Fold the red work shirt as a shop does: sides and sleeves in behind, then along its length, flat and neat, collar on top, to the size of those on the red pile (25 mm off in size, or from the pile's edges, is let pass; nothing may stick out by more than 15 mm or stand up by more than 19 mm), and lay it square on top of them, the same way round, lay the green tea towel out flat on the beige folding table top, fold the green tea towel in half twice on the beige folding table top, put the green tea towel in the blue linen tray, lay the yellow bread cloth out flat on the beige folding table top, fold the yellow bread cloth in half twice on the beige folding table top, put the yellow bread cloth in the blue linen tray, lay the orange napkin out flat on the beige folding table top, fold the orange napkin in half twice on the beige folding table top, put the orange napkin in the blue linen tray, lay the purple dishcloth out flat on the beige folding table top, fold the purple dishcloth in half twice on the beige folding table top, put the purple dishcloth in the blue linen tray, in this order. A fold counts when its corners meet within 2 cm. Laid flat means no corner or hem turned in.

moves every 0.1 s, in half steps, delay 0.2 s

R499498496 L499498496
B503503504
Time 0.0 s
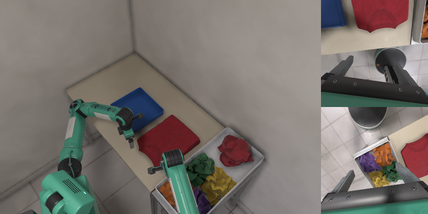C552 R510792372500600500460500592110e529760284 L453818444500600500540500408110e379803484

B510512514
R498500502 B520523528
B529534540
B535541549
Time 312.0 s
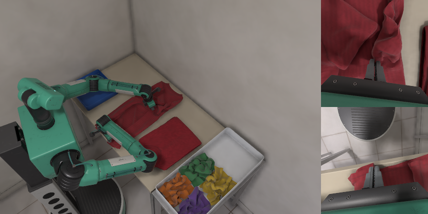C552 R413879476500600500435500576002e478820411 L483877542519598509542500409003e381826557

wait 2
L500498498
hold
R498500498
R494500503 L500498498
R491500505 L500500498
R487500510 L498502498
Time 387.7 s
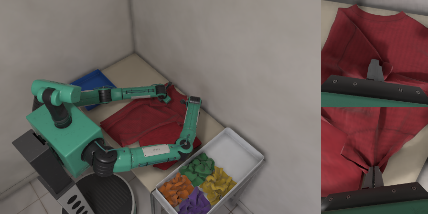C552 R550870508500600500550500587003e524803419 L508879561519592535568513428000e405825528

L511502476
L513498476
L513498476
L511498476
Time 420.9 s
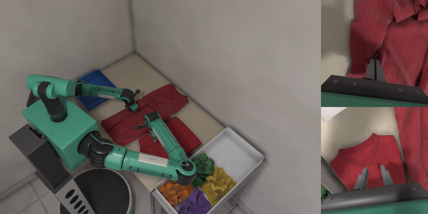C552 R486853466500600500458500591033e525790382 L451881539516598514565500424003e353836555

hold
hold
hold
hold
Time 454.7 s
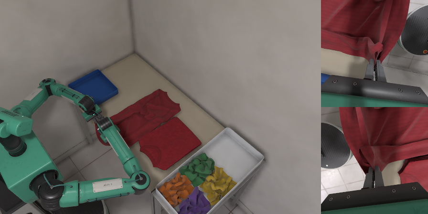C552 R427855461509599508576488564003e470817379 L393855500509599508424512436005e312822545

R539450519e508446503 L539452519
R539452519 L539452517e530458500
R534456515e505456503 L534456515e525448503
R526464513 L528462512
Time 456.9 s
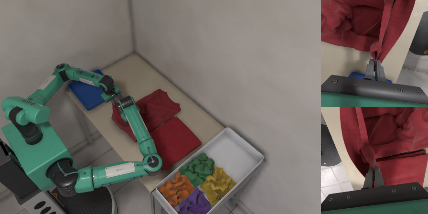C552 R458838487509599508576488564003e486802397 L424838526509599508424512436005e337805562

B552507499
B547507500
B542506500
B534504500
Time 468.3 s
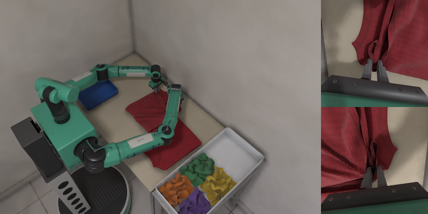C552 R525875541503600503576495564012e501814448 L492875583504600503424505436013e396816572

R516496512 L514496512
R515492510 L514492512500500500503
R515484508502500500500 L512484515502500498500
R515476504504500497506 L506478515503500495507
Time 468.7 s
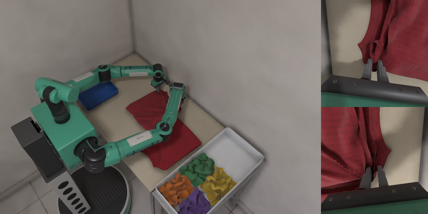C552 R529875544504600503576495564016e499813453 L495875586503600503424505436016e401815569

R515466494507500493500 L496468517507500493500
R518460483509500489506 L486460518509500491505
R524454470507500491500 L475452526507498491500
R527450460505500493506 L466450531505500493506e460478534
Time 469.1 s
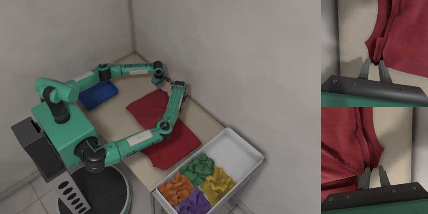C552 R532870544507600506576490564029e500811452 L496870589507600506424509436029e400813570

R533450449503500495500 L455450536503500495500
R536452439504500497504 L445452540504500497504
R534458439502500498500 L447458538502500498500
R531464445 L452464533502500498500
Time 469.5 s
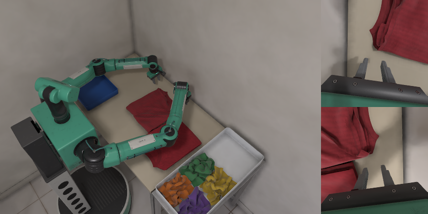C552 R540859534512599510575484564038e508806438 L487859597512599511425516436038e387808580

R521474461 L465474523
R513484476502500500500 L478484513
R506492487 L489492506
R501498494500500500504 L496496501500500500505
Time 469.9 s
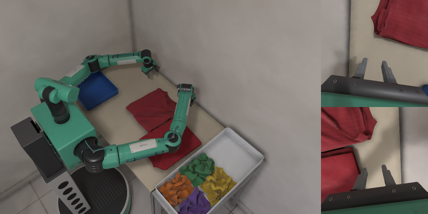C552 R545854525513599511575483564038e511804429 L479853603513599511425517436038e379807585

R498498498 L498498498
hold
R498498498500500500497 L498498498500500500497
R498498498
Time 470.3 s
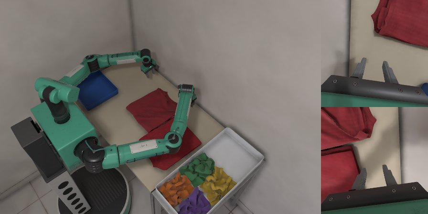C552 R545853525513599511575483564042e511804429 L479853603513599511425517436043e379806585

hold
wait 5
R498498500
hold
hold
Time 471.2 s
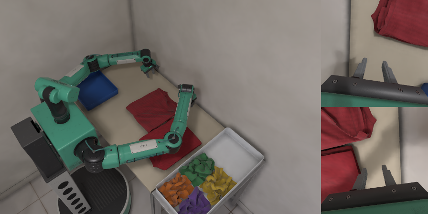C552 R545853525513599511575483564039e511804429 L479853603513599511425517436040e379806585

hold
R492500503500500500504 L503500495
R487504510498500502500 L509504489498500502503
R479510521495500507500 L519512479495500507500
R472516530491500509504 L528518472491500509504
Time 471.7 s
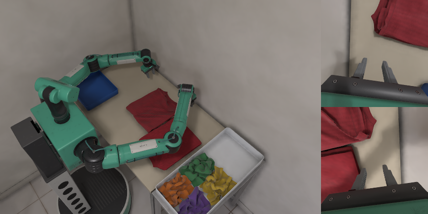C552 R544854526513599511575483564043e511804430 L480853603513599511425517436040e379806585

R465522539489500512500 L538522467489500512500
R462528546489500512500 L540526464490500514500
R463532541489500512500 L539530462491500511500
R466534535493500509500 L534534467493500509500
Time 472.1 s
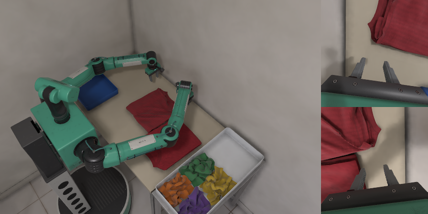C552 R539858533505600505576493564047e507804439 L486858597505600504424507436048e389807579

R473534526497500505500 L525536474
R479536521498500500505 L518534481500500502505
R486536514500500500500 L511534488
R489536508502500500497 L507534491
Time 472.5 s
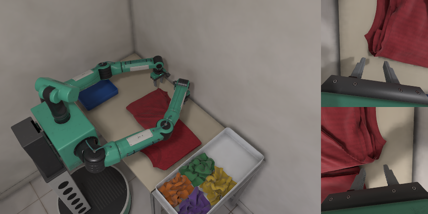C552 R532867541500600499576500565053e500808453 L494866591499600500424500435048e403810568

R496530501 L501530494500500498497
R496520499 L499522496
R496510499 L498512498
R496506499 L498508498
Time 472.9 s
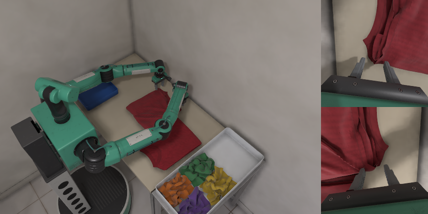C552 R531873542500600500576500565050e498811455 L495873590500600500424500435050e404812566

hold
hold
hold
hold
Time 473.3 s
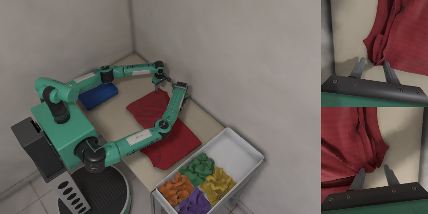C552 R531874543500600500576500565050e498812455 L495874590500600500424500436050e404813566

hold
L494496497
hold
hold
L498498498
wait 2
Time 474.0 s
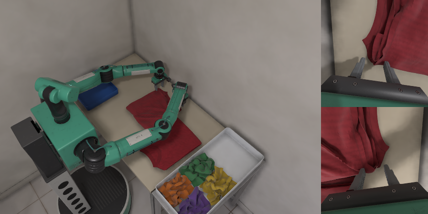C552 R531874543500600500576500565050e498812455 L494874590500600500424500435050e404814566

R498502498 L497500496
R498504498 L497504496
R497510496 L497510496e513498488
R495514497 L497514496
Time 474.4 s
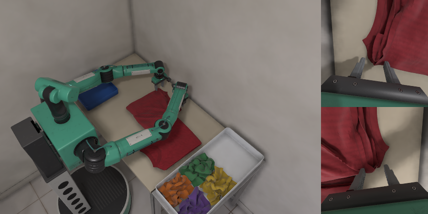C552 R531875543500600500576500565050e498812455 L495875590500600500424500435050e404814566

R496516499 L499514496
R496514501 L497516494
R496510499 L497512496
R497508496 L497506496
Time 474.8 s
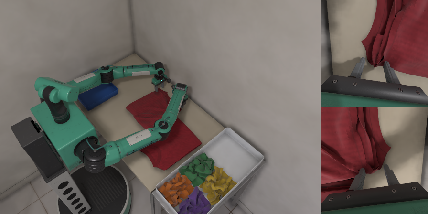C552 R531878542500600500576500565050e497813455 L495878589500600500424500436050e404814565

hold
L497498496
hold
hold
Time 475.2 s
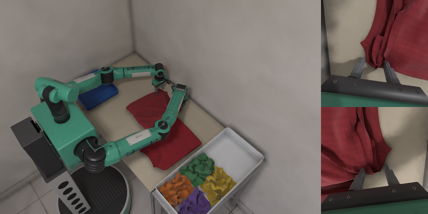C552 R530880543500600500576500565050e497814455 L495880589500600500424500435050e405815565

L498500498
L498506498
L498510498
L498510498
L498510498
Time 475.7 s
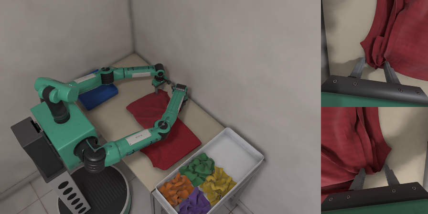C552 R530880543500600500576500565050e497814455 L495881589500600500424500435050e405815565

L498514498
L498498498
hold
hold
